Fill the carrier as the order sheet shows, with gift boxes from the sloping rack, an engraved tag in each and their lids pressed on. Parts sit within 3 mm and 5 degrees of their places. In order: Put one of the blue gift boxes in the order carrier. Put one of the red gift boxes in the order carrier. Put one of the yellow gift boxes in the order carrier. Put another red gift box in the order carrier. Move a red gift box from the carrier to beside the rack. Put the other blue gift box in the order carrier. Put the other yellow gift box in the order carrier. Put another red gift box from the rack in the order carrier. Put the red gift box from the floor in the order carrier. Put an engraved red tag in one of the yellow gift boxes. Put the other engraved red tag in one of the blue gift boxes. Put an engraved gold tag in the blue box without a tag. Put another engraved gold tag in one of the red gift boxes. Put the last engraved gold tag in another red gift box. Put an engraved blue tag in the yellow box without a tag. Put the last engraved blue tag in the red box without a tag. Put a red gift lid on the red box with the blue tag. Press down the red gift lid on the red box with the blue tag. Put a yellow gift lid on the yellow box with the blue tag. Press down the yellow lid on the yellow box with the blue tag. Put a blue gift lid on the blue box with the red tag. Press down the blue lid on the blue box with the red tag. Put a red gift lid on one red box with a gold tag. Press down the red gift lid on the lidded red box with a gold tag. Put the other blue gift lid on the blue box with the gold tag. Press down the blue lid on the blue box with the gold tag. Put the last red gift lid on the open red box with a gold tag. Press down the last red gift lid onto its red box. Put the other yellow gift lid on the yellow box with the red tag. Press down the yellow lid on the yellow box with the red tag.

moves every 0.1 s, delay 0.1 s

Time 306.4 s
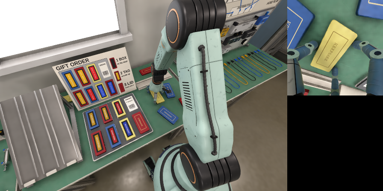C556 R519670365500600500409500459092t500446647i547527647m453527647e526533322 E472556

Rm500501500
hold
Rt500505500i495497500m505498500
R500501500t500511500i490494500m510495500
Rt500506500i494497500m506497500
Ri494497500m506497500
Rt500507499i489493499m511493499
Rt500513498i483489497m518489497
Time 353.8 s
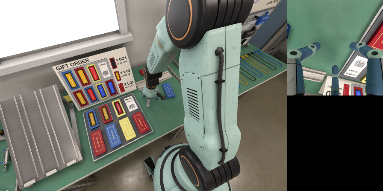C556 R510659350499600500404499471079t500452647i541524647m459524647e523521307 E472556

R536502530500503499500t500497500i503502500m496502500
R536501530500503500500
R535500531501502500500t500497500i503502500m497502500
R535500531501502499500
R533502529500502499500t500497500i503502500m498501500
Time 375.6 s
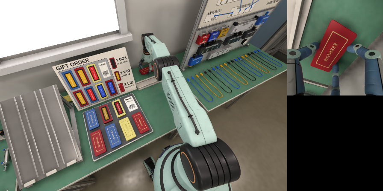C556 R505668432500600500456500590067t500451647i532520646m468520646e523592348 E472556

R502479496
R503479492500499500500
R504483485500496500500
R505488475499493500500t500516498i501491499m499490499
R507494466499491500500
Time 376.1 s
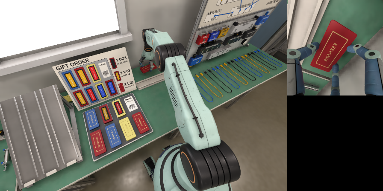C556 R507659427500600501452499588067t500451647i532520646m468520646e524575346 E472556

R509497460500490500500
R511498456500489500500
R511499456499489499500
R511499456499489499500
R509499457499488500500
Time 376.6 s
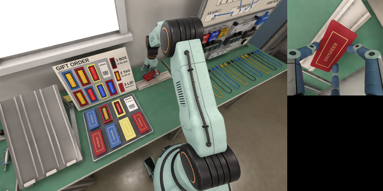C556 R512657405500600501436499576067t500451647i532520646m468520646e525548334 E472556

R506499457499488500500
R502500457499488500500
R497500457499487499500
R492499458499486499500
R486499460499485500500
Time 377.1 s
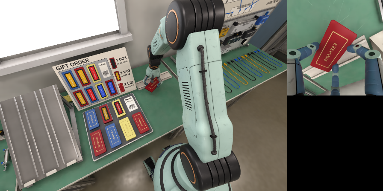C556 R513657381500600501419499559067t500451647i532520646m468520646e526533322 E472556

R481500464499485500500
R475501467499484500500
R470501469499484500500
R467500472499485500500
R463499475500485500500
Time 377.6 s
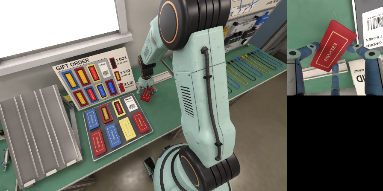C556 R502657364500600501407500536067t500451647i532520646m468520646e521527313 E472556

R461500478500486500500
R460500480499487500500
R461500480499487501500
R460500480500487501500
R460500480500487501500
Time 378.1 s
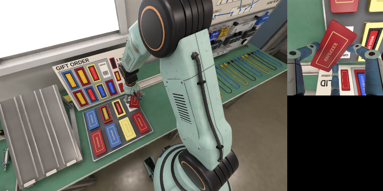C556 R479657350500600501400500507067t500451647i532520646m468520646e512526307 E472556

R461500480499486500500
R461500479500486500500
R460501479500487501500
R460501479500487501500
R462500480500487500500
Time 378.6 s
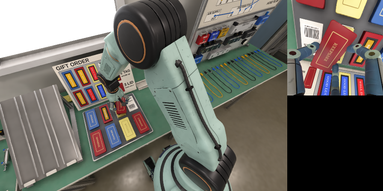C556 R459657340500600501401500484067t500451647i532520646m467520646e501528303 E472556

R462500480500487500500
R464500481499488501500
R470500484499490501500
R477502488500492501500
R484505492500494501500
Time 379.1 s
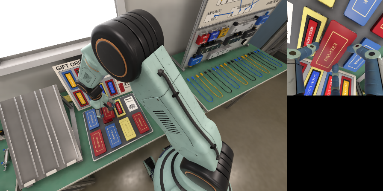C556 R438657329500600500408500461067t500451647i532520646m467520646e492532299 E472556

R490508495500496500500
R495509498
R498509499
R500509500
R501506500
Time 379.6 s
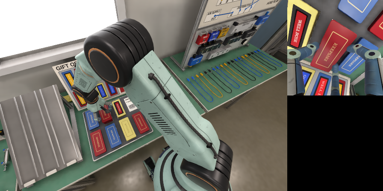C556 R434661327500600501410500456067t500451647i532520646m467520646e487536298 E472556

hold
hold
Rm501491499
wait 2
R500501500
R500502500
R500502501
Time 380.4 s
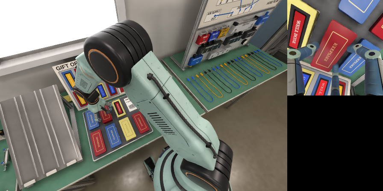C556 R435663327500600501410500456067t500451647i532520646m468520646e487537299 E472556

hold
R501501500
hold
R500500500
hold
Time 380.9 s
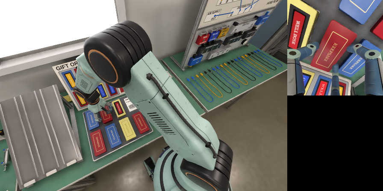C556 R435664328500600501410500456067t500451647i532520646m468520646e487537299 E472556

hold
R500502500
R500503500
R500503500
R500504500
R500504500
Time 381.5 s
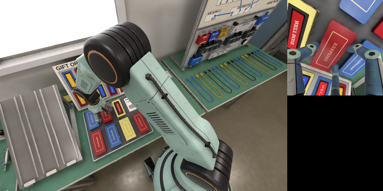C556 R435665328500600501410500456067t500451647i532520646m468520646e486538299 E472556

R500504500
R500503500
R501502500
hold
R500501500
hold
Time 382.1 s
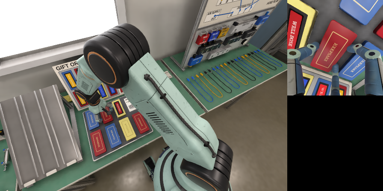C556 R435667328500600501410500456067t500451647i532520646m468520646e485539300 E472556

hold
Rt500508499i500496499m500496499
Rt500501500i499500500m501500500
Rt500498500i502501500m498501500
Rt500496500i504502500m496502500
Rt500490500i515507500m485507500
Rt500491500i516507501m484507501
Rt500497500i511504501m489505501
Rt500504500i504501500m496501500
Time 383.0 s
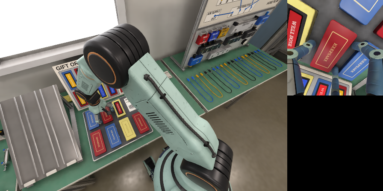C556 R435667328500600501410500456095t500440647i546527646m454527647e485539300 E472556

hold
hold
hold
hold
R500496500
R500492500
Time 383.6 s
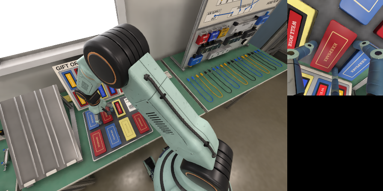C556 R435667328500600501410500456093t500445647i547527646m453527647e485539300 E472556

R500490500
R501490500t500506500i495497500m505497500
R502494501t500511500m509495500
R502497501t500511500i491495500m511494500
R503499501t500511500i489494500m511494500
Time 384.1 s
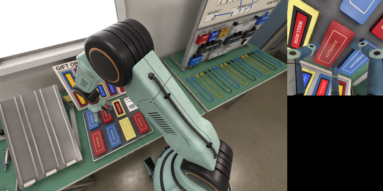C556 R435662328500600501410500456081t500453647i543525646m458524647e487536299 E472556

R503500502t500512500i490494500m511494500
R503500502t500512500i490494500m511494500
R503500501t500513500i490494500m511494500
R503500501t500513500i490494500m511494500
R503500501t500506500i496498500m505497500
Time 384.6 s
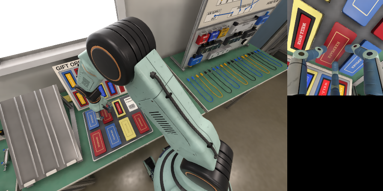C556 R437662329500600501410500456045t500471647i528516646m474515647e488536299 E472556

R503499501t500506500i496498500m505497500
R502499501t500506500i496498500m505497500
R501500501
Rt500506500i496497500m505497500
R500503500t500506500i496497500m505497500
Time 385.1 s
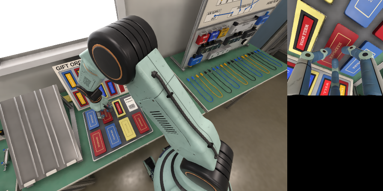C556 R438662329500600501410500456027t500482647i522513646m482510647e489535299 E472556

R500504500t500506500i496498500m505497500
R500505500t500506500i496498500m505497500
R500505500t500506499i496498500m505497499
R500504500t500506500i496498500m505497500
R500505500t500505500i496498500m504497500
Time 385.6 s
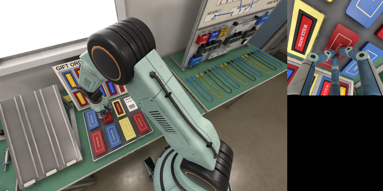C556 R438664329500600501410500456012t500490647i517510646m489506647e488536300 E472556

R500507500i497498500m504498500
R501509500t500502500i496498500m504497500
R501510499i497498500m504497500
R500512499i497498500
R500513499i497498500
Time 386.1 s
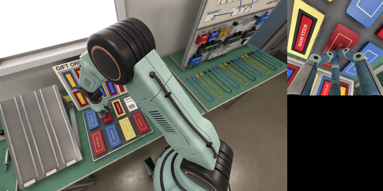C556 R437664330499600501410500456001t500495646i511506646m493505647e488536300 E472556

R500514499i496498500
hold
Ri496498500m500499500
Ri496498500
hold
Rt500502499i497498498m504497498
R500510500t500507496i491495494m510494494
R500504499t500512493i485492490m515491490
R500495499t500513493i484491490m516490489
R501485499
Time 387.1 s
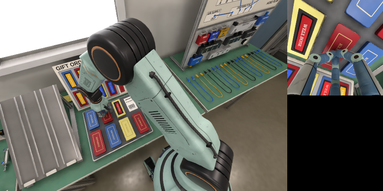C556 R438664330500600501410500456000t500495646i507505646m494505646e488536300 E472556

R501477500t500512493
R501476500500501500500
R501479501500505500500t500508495i489493493m511492493
R501483502500510500500t500498499i498498498m502498498
R502485503500514500500t500490500i506503500m494502500
